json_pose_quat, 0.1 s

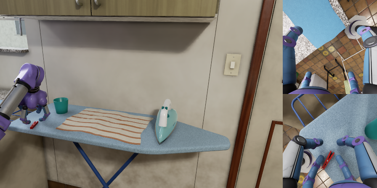R 584 -141 922, 30 31 -90, 5 -95 -31, 62, tips 0 -41 179, 41 0 179, 0 41 179, -41 0 179. L 444 405 1199, 0 0 -100, 0 -100 0, 195, tips 0 110 179, 110 0 179, 0 -110 179, -110 0 179. Camera -268 -806 1345, 95 11 -30, 13 -99 3
{"right": {"position": [0.584, -0.141, 0.922], "rotation": [0.160, -0.975, -0.001, -0.154], "gripper": 0.062, "thumb": [0.000, -0.041, 0.179], "index": [0.041, 0.000, 0.179], "middle": [0.000, 0.041, 0.179], "ring": [-0.041, 0.000, 0.179]}, "left": {"position": [0.444, 0.405, 1.199], "rotation": [0.000, -1.000, 0.000, 0.000], "gripper": 0.195, "thumb": [0.000, 0.110, 0.179], "index": [0.110, 0.000, 0.179], "middle": [0.000, -0.110, 0.179], "ring": [-0.110, 0.000, 0.179]}}

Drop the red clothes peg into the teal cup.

{"right": {"position": [0.584, -0.142, 0.910], "rotation": [0.158, -0.975, -0.002, -0.158], "gripper": 0.055, "thumb": [0.000, -0.035, 0.179], "index": [0.036, 0.000, 0.179], "middle": [0.000, 0.036, 0.179], "ring": [-0.036, 0.000, 0.179]}, "left": {"position": [0.444, 0.406, 1.199]}}
